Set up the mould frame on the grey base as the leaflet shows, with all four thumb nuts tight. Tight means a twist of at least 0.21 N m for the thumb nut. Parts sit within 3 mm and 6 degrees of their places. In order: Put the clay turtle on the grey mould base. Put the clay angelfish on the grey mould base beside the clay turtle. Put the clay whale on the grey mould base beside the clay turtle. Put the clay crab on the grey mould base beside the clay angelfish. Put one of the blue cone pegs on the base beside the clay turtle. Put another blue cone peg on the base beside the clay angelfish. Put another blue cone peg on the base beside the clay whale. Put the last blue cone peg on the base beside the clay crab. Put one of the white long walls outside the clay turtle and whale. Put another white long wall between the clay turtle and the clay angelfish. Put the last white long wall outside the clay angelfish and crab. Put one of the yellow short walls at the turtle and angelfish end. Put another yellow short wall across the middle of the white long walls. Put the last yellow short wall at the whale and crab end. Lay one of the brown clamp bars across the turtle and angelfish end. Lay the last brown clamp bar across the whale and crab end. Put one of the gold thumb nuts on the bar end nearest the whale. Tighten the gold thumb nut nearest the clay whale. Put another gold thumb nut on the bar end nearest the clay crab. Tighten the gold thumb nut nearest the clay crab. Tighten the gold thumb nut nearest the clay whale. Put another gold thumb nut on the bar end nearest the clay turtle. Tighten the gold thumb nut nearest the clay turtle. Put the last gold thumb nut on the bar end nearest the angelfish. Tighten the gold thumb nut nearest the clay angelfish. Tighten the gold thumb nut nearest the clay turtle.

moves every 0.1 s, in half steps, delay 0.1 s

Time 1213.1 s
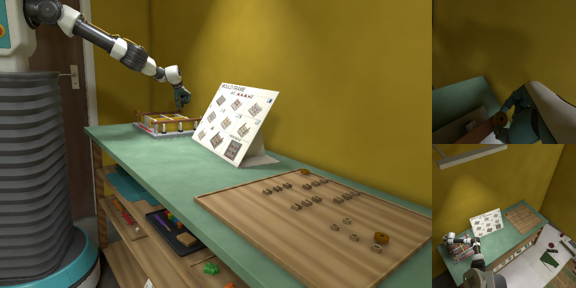C516 R451568661500600500557500582009t513530623i520565625m507544568r490540560l479540555e411504565

R496496499500594500500
R496496499500602500500t508527489m500500497r500501498l500501498
R498496498500604500500
R498496500498604500500t510528489m500501498r500501498l500501498
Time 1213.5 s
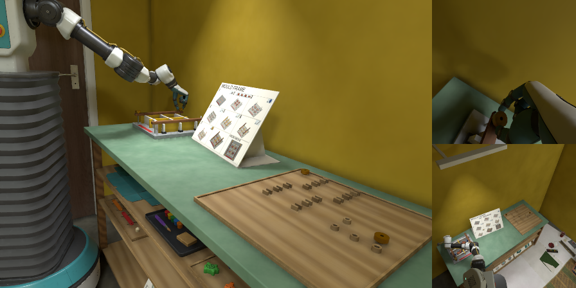C516 R451567661500600501592500538009t512530623i521565625m507544565r490540558l479540553e399516576

R498496500498598500500
R496496499498582500500
R496496499498564500500t510530488m500501499r499502499l500501499
R496496499498554500500
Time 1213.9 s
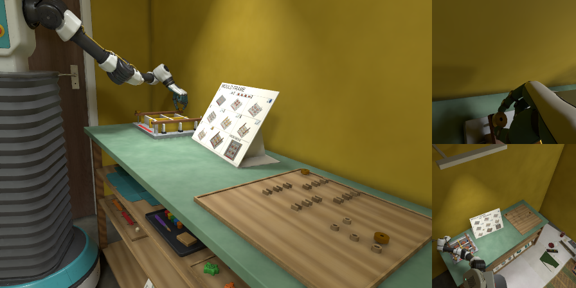C516 R451567661500600501598500478010t513529624i520563625m507545564r490541556l478541551e386515596

R496496499498546500500
R496496499500528500500
R496496499500512500500t511530488r500501500
hold
